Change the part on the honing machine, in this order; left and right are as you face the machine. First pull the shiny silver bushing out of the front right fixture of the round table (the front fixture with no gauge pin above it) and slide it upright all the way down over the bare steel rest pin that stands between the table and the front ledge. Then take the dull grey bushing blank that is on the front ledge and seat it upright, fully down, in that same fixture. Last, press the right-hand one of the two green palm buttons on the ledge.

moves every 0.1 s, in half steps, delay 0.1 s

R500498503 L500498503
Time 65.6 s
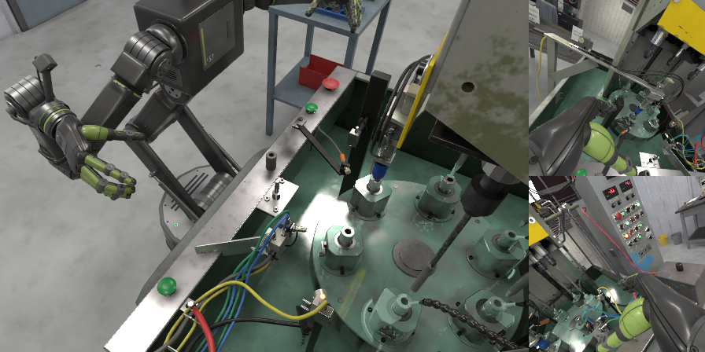C550 R446630370592538505507497400096t515488623i521606624m504606625r487607622l472604602e386683419 L547623484471551419405490528096t515512623i521394624m504394625r487393622l472396602e566648580

R501498501
R504498501
R510500501499498501500
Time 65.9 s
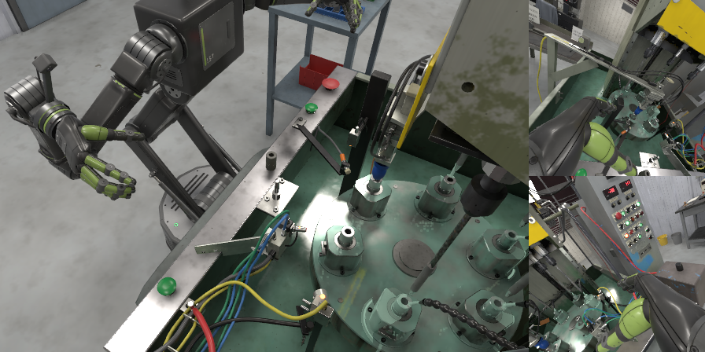C550 R446631370592538505507497400096t515488623i521606624m504606625r487607622l472604602e386683419 L547623484471551419405490528096t515512623i521394624m504394625r487393622l472396602e566648580

R518504501499496501500e514504491
R525508500500494503500e518506487 L503500503
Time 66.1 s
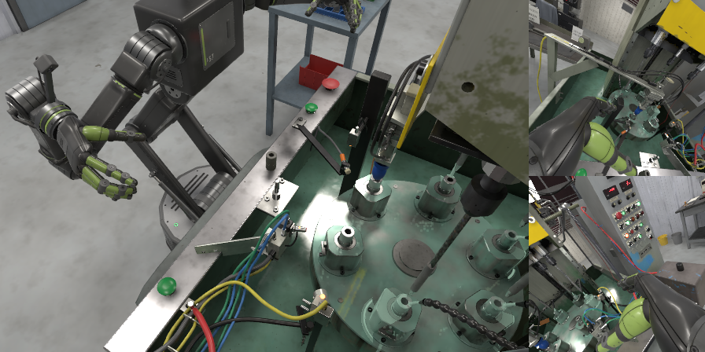C550 R447631370592538505507497400096t515488623i521606624m504606625r487607622l472604602e386683419 L547623484471551419405490528096t515512623i521394624m504394625r487393622l472396602e566648580

R531510499499492504500e518504487
R537510499497490506500e521504487
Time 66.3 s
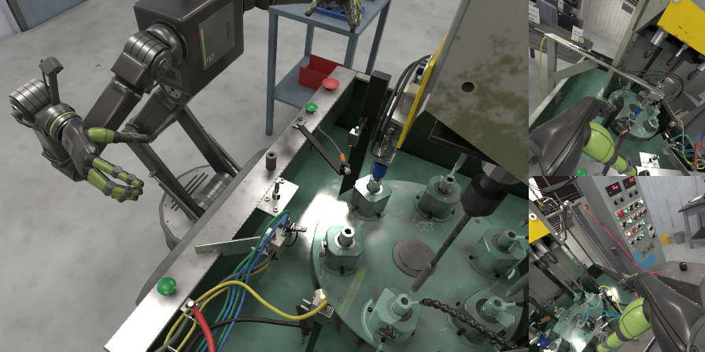C550 R449632370592539507509497400096t515488623i521606624m504606625r487607622l472604602e388684418 L547623484471551419405490528096t515512623i521394624m504394625r487393622l472396602e566648580

R542512499497490506500e527504484 L500498503
R550512501496490507500e529504481
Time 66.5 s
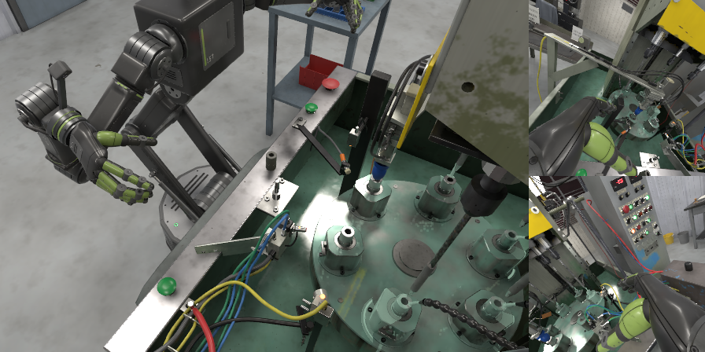C550 R453633369591541511513496401096t515488623i521606624m504606625r487607622l472604602e390684416 L547623484471551419405490528096t515512623i521394624m504394625r487393622l472396602e566648580

R557512502493488507500e531504480
R562512505492484509500e535502478
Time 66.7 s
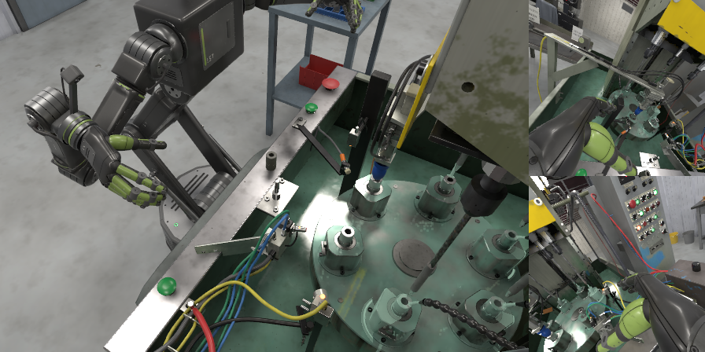C550 R459635369589544514517495402096t515488623i521606624m504606625r487607622l472604602e394685414 L547623484471551419405490528096t515512623i521394624m504394625r487393622l472396602e566648580

R565512507493484510500e539500477
R571510510490484510500e542496474
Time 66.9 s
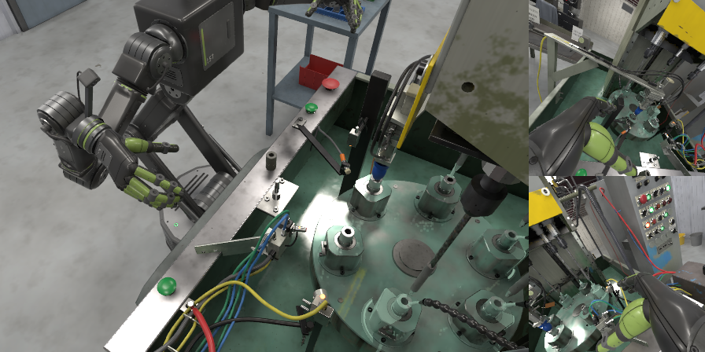C550 R465637370587547518523493403096t515488623i521606624m504606625r487607622l472604602e397685412 L547623484471551419405490528096t515512623i521394624m504394625r487393622l472396602e566648580

R575508514487482513500e542494474
R577506518485482513500e545490474
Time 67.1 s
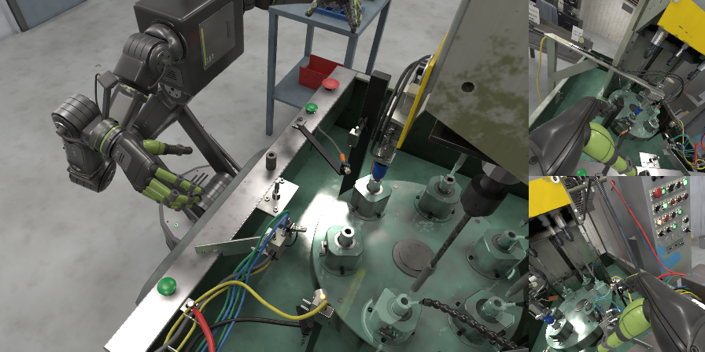C550 R471638370584550520528492404096t515488623i521606624m504606625r487607622l472604602e402684409 L547623484471551419405490528096t515512623i521394624m504394625r487393622l472396602e566648580

R575504523485482513500e548488474
R575504526483480514500e548486474
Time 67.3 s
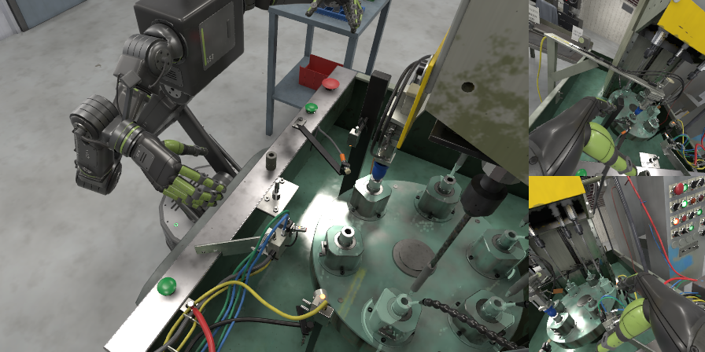C550 R479639372580555524535489407096t515488623i521606624m504606625r487607622l472604602e407683406 L547623484471551419405490528096t515512623i521394624m504394625r487393622l472396602e566648580

R575500526479480516500e546480472
R573498528476482516500e545476474
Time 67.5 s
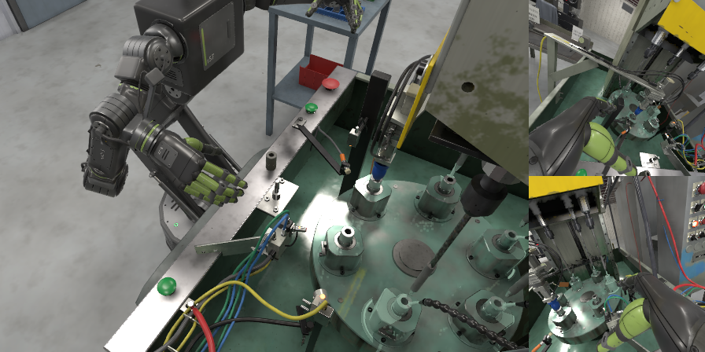C550 R490640375574562527545484412096t515488623i521606624m504606625r487607622l472604602e412681403 L548624484471551419405490528096t515512623i521394624m504394625r487393622l472396602e566648580

R570498531475482517500e543474475
R566498533475484517500e543472478
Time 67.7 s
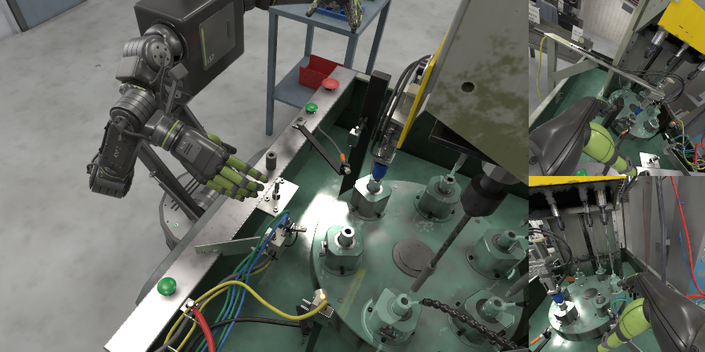C550 R498641377568569526552480417096t515488623i521606624m504606625r487607622l472604602e417679400 L548624484471551419405490528096t515512623i521394624m504394625r487393622l472396602e566648580

R561498531472484517500e539468480
R557496530472484517500e535468481
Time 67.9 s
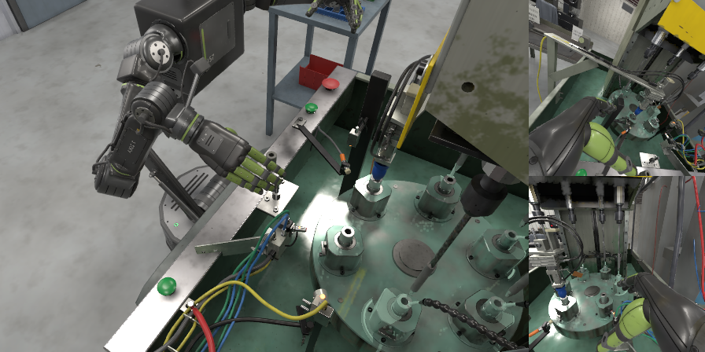C550 R505641380561576523559476423096t515488623i521606624m504606625r487607622l472604602e421675397 L548623484471551419405490528096t515512623i521394624m504394625r487393622l472396602e566648580

R550496526472486517500e534464482
R544496523469488518500e529462484
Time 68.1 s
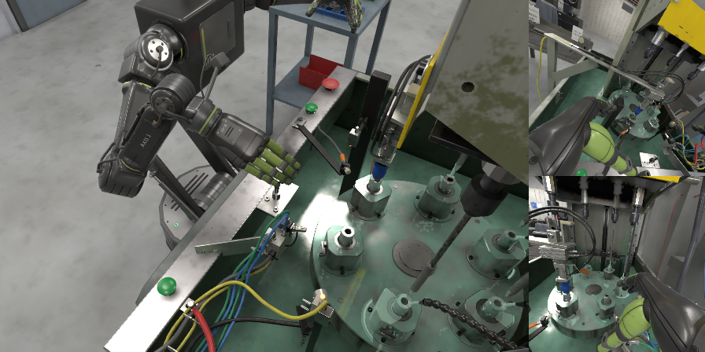C550 R510641383555581519564473428096t515488623i521606624m504606625r487607622l472604602e425671395 L548623484471551419405490528096t515512623i521394624m504394625r487393622l472396602e566648580

R540498522469490518500e525460485
R536498518471490516500e525462488
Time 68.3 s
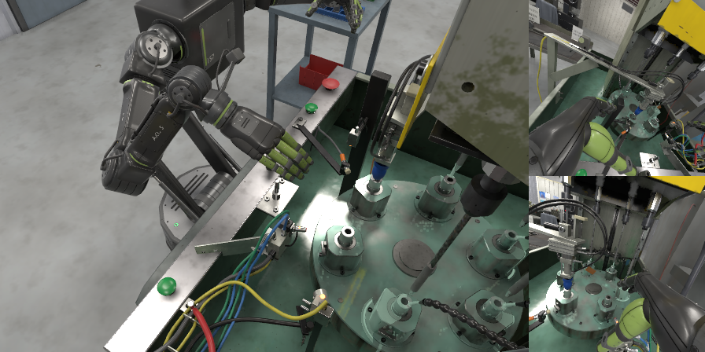C550 R516642385547588511571470436096t515488623i521606624m504606625r487607622l472604602e429667393 L548623484471551419405490528096t515512623i521394624m504394625r487393622l472396602e566648580

R529496514471492516500e521464490
R523496511473492516500e517464491
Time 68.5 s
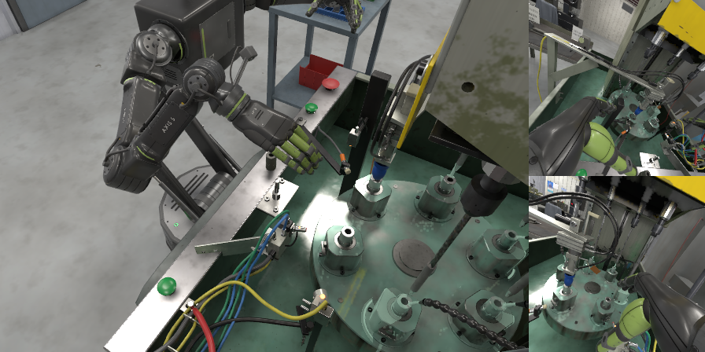C550 R520642387541591502575468442096t515488623i521606624m504606625r487607622l472604602e431663392 L548623484471551419405490528096t515512623i521394624m504394625r487393622l472396602e566648580

R520496508475494515500e515464493
R516498504475496515500e514468494
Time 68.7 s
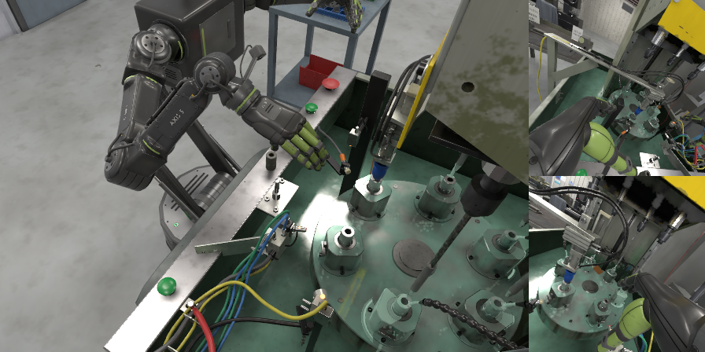C550 R523642388535593493579467448096t515488623i521606624m504606625r487607622l472604602e433659391 L548623484471551419405490528096t515512623i521394624m504394625r487393622l472396602e566648580

R511498503476496513500e510470496
R510496501480496512500e504472496
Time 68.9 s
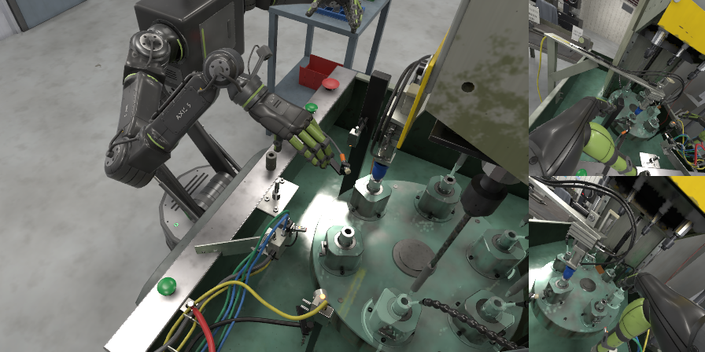C550 R524642387530594485582467453096t515488623i521606624m504606625r487607622l472604602e435655390 L548624484471551419405490528096t515512623i521394624m504394625r487393622l472396602e566648580

R507496498482498510500e506474497
R504496499483498509500e507478498
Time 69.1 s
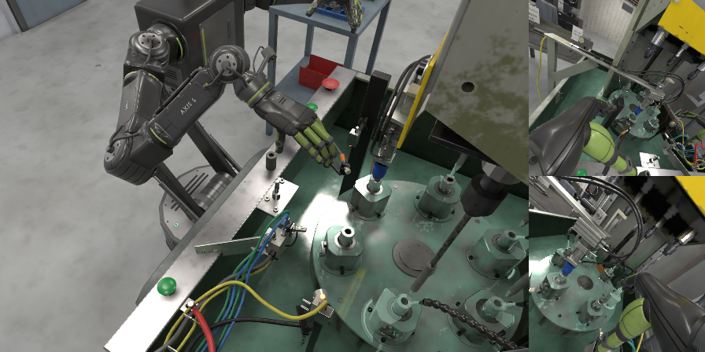C550 R525642387527594479583467456096t515488623i521606624m504606625r487607622l472604602e436652390 L548623484471551419405490528096t515512623i521394624m504394625r487393622l472396602e566648580

R501496499486500509500
R501496499489500506500e501484499
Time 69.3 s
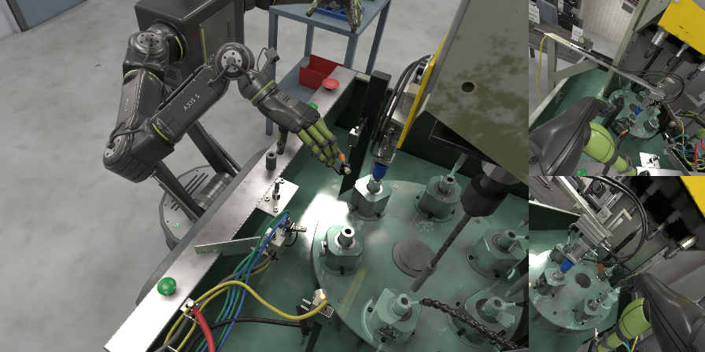C550 R526641387522593472585467459096t515488623i521606624m504606625r487607622l472604602e436649390 L548623484471551419405490528096t515512623i521394624m504394625r487393622l472396602e566648580

R500498500493498504500
R497496500496500501500
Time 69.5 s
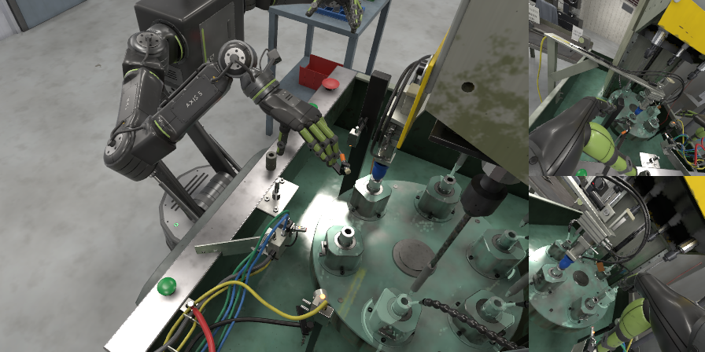C550 R526641386520593469586468460096t515488623i521606624m504606625r487607622l472604602e437648389 L548623484471551419405490528096t515512623i521394624m504394625r487393622l472396602e566648580

hold
R500498503499500501500
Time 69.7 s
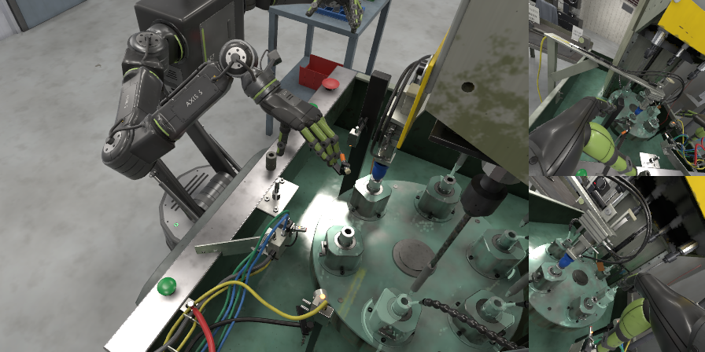C550 R526641386519592466586468461096t515488623i521606624m504606625r487607622l472604602e436647389 L548623484471551419405490528096t515512623i521394624m504394625r487393622l472396602e566648580

R500498503
hold
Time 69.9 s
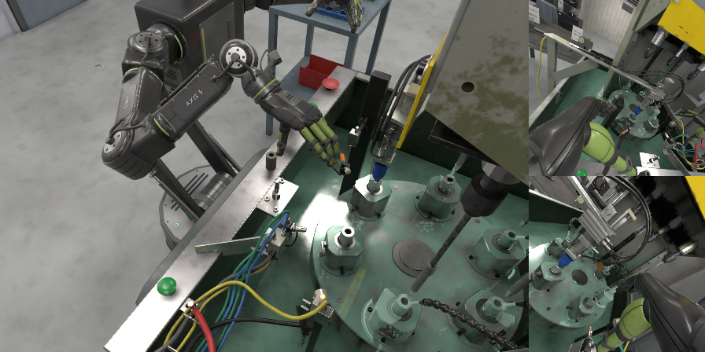C550 R526641386519592466587468461096t515488623i521606624m504606625r487607622l472604602e437647389 L548623484471551419405490528096t515512623i521394624m504394625r487393622l472396602e566648580

R499496501
hold
hold
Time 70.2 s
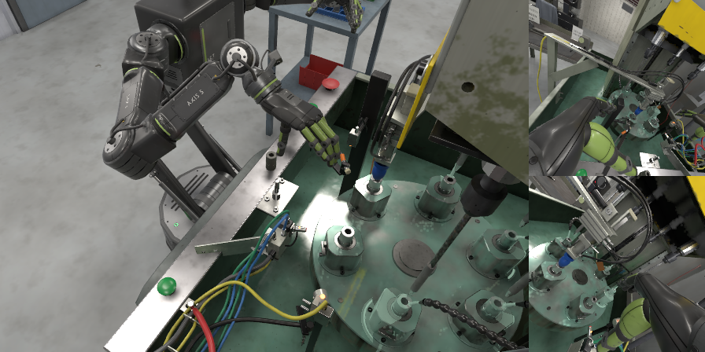C550 R526641386518592466587468461096t515488623i521606624m504606625r487607622l472604602e437647389 L548623484471551419405490528096t515512623i521394624m504394625r487393622l472396602e566648580

R497494503
hold
hold
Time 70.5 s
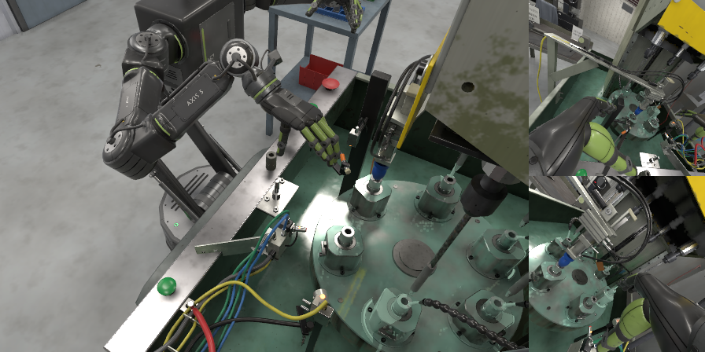C550 R526641386518592466587468461096t515488623i521606624m504606625r487607622l472604602e437647389 L548623484471551419405490528096t515512623i521394624m504394625r487393622l472396602e566648580

hold
R510514493t500509501i500491501m500491500r500491500l500493504
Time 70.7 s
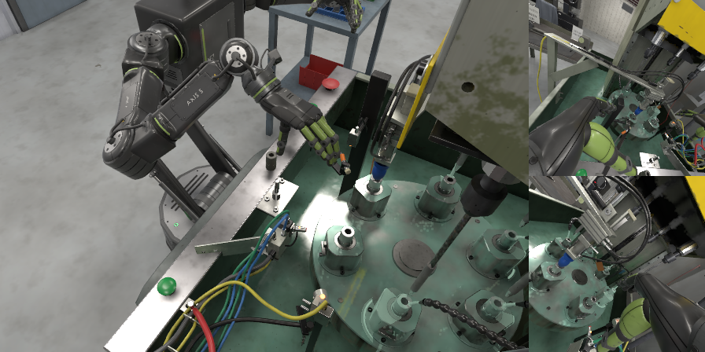C550 R526641386518592466587468461096t515488623i521606624m504606625r487607622l472604602e437647389 L548623484471551419405490528096t515512623i521394624m504394625r487393622l472396602e566648580

R524530481500500503500t500511501i500488501m500488500r500488500l500491505
R538546470499498507500t500512501i500486501m500488500r500488500l500491504
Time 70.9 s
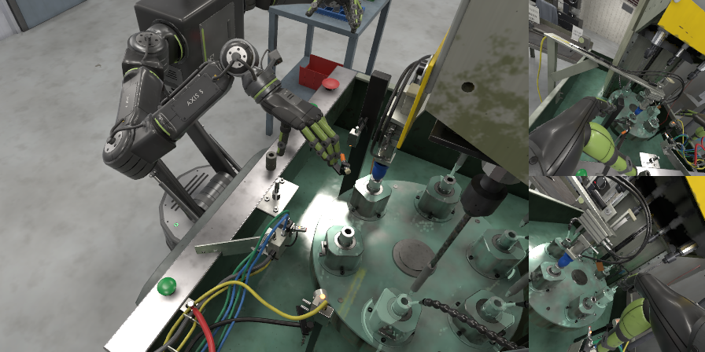C550 R527641386519592466587468461096t515488623i521605624m504606625r487607622l472604602e437647389 L548623484471551419405490528096t515512623i521394624m504394625r487393622l472396602e566648580

R546556464499498510500t500512500i500489500m500488500r500488500l501490504
R552566458500498511500t500512500i500488500m500488500r500488500l501492503
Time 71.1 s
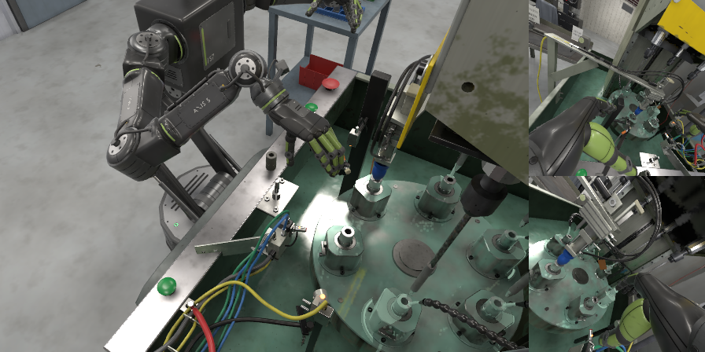C550 R531647382516593466588471462081t515499624i521594625m504595625r488596622l472596607e439649390 L547623484471551419405490528096t515512623i521394624m504394625r487393622l472396602e566648580

R553570457500498511500t500504500i500501500m500497500r500494500l500493502
R547568462499498510500t500509500i500496500m500498500r500494500l500494501e534516508
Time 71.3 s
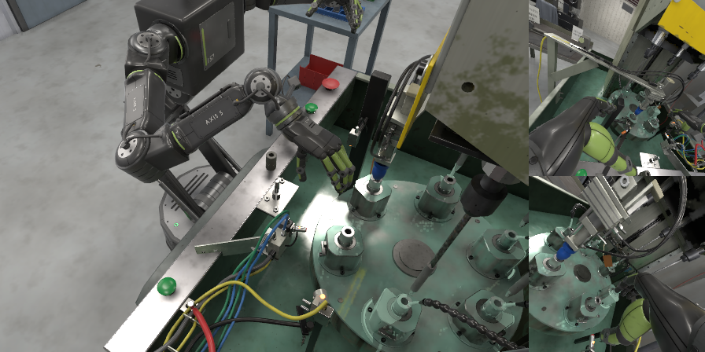C550 R535652378513593466589474462071t515503624i521588626m504590625r488590622l472592608e443651390 L548623484471551419405490528096t515512623i521394624m504394625r487393622l472396602e566648580

R540566467499498510500t500504500i500496500m500496500l500497500e528514508
R532562475499498507500t500509500i500495500m500496500l500498500
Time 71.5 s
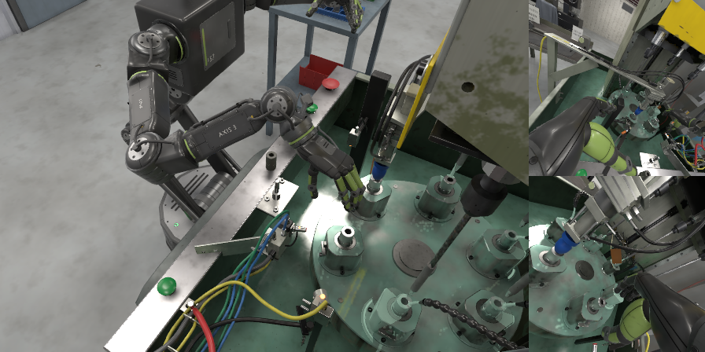C550 R543662372508594467590479463065t515508624i521588626m504587625r488585622l473586610e447653391 L548624484471551419405490528096t515512623i521394624m504394625r487393622l472396602e566648580

R527556481499498504500t501520497i500489499m500492499
R518546487t500503500i500498500m500499500
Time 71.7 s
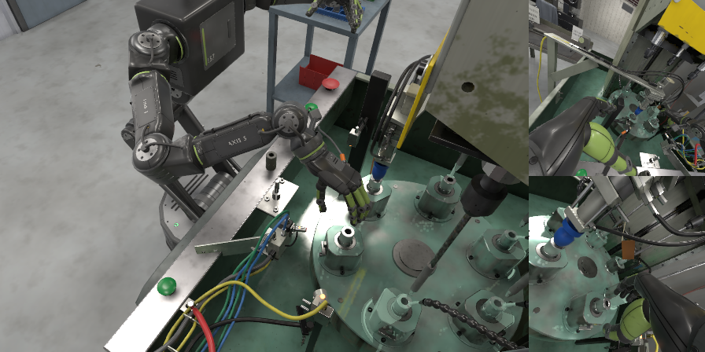C550 R546669369505594467591482464056t515513624i521582626m504584625r488583622l473585610e450655392 L548623484471551419405490528096t515512623i521394624m504394625r487393622l472396602e566648580

R513540490t500495500i500501500m500499500
R508530494
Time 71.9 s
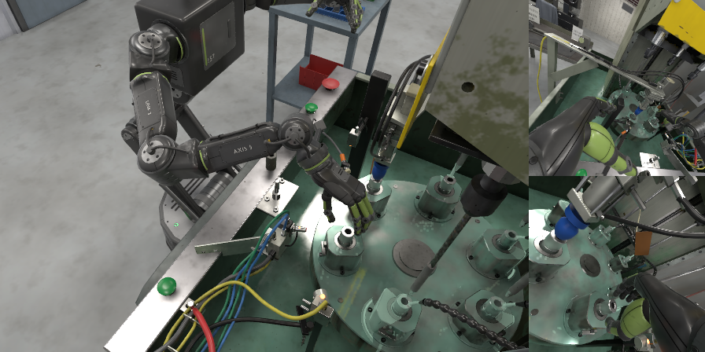C550 R549675368505594467592483464040t516524623i521577625m504580625r488582622l473584610e451657393 L548623484471551419405490528096t515512623i521394624m504394625r487393622l472396602e566648580

R506522497
hold
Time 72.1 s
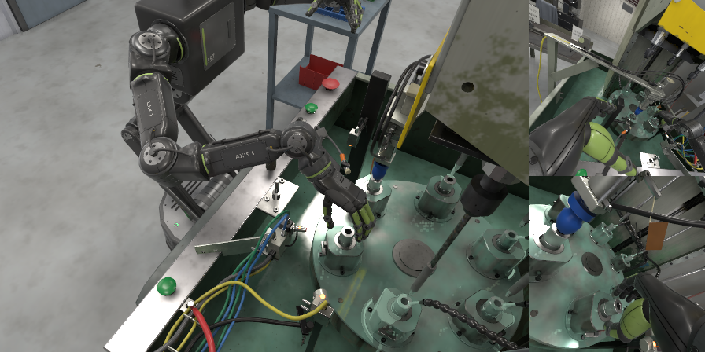C550 R550678367505594467592482464052t515515624i521581626m504581625r488582622l473584610e452659393 L548623484471551419405490528096t515512623i521394624m504394625r487393622l472396602e566648580

R499500501499500501500
hold
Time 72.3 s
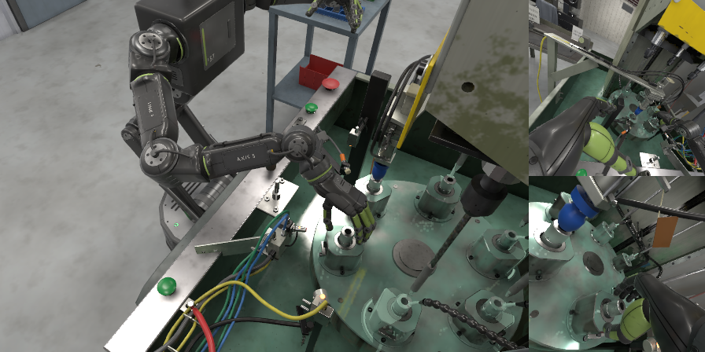C550 R551680366505594467592482464054t515513624i521581626m504581625r488582622l473584610e452659394 L548623484471551419405490528096t515512623i521394624m504394625r487393622l472396602e566648580

hold
R501496499t500506500i500494500m500494500r500494500l500496500
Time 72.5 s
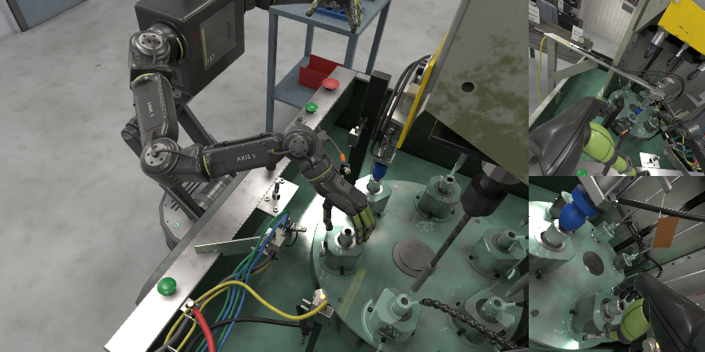C550 R551680366504594466592483464054t515513624i521581626m504581625r488582622l473584610e452659394 L548623484471551419405490528096t515512623i521394624m504394625r487393622l472396602e566648580

R501496496t500512500i500488500m500488500r500488500l500490500
R500496497t500512500i500488500m500488500r500488500l500490500
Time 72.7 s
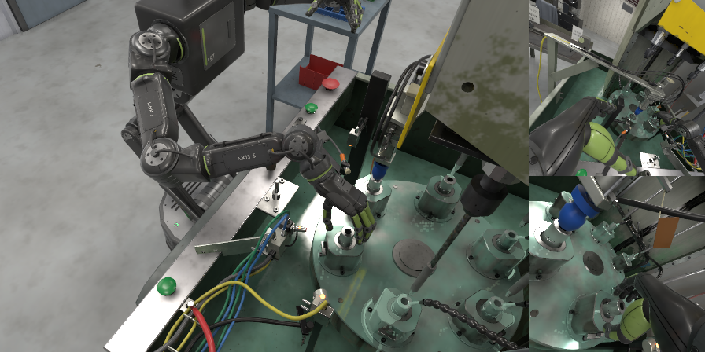C550 R551680366504594466592483464052t515513624i521581626m504580625r488581622l473583610e452659394 L548623484471551419405490528096t515512623i521394624m504394625r487393622l472396602e566648580

R500496500t500511500i500487500m500488500r500488500l500490499
Rt500509500i500494500l500490499
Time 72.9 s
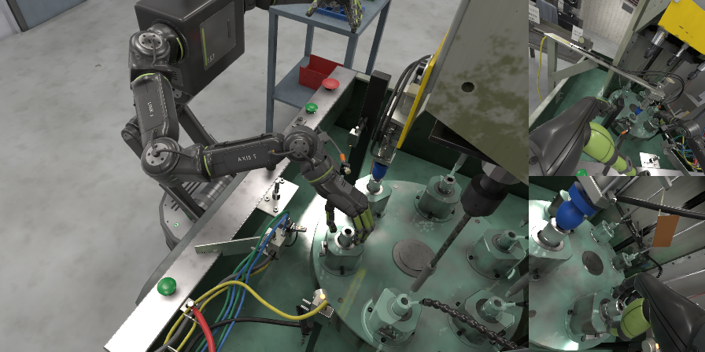C550 R551680366504594466592483464035t515522624i521571626m504572625r488572622l473576610e453659394 L548623484471551419405490528096t515512623i521394624m504394625r487393622l472396602e566648580

Rt500505500i500494500m500501500r500494500l500494500
Rt500499499i500498499m500499499r500493500l500492500
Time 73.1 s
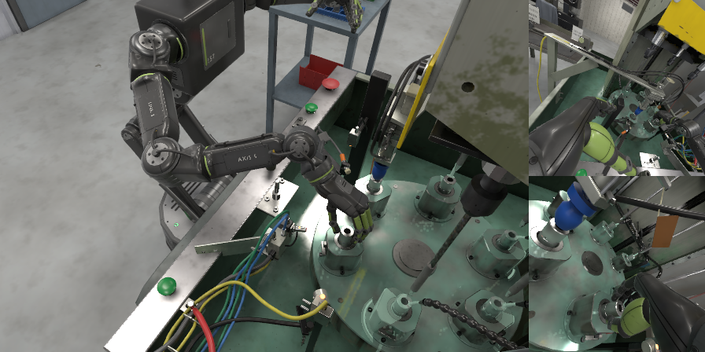C550 R551680365504594466592483464025t515527624i521566626m504567626r488567622l473570609e453659394 L548623484471551419405490528096t515512623i521394624m504394625r487393622l472396602e566648580

R497496503t500506498i500494498m500496498
R499488501t501513496i499491497m500493498
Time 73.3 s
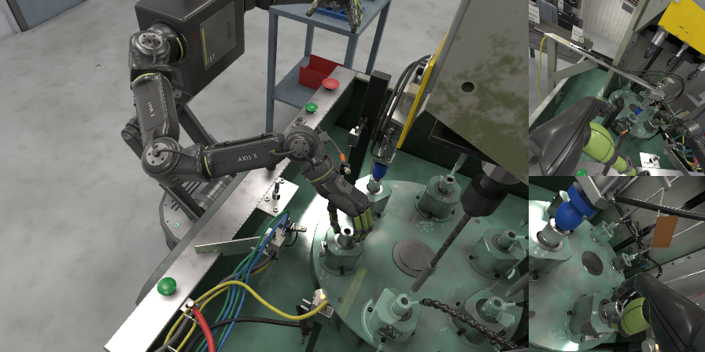C550 R551680366504594466592483464025t515527625i521565626m504569626r488564622l472567609e453659394 L548623484471551419405490528096t515512623i521394624m504394625r487393622l472396602e566648580

R497476503t501511497i500493498m500496499
R494460506t501513496i500493498m500496499
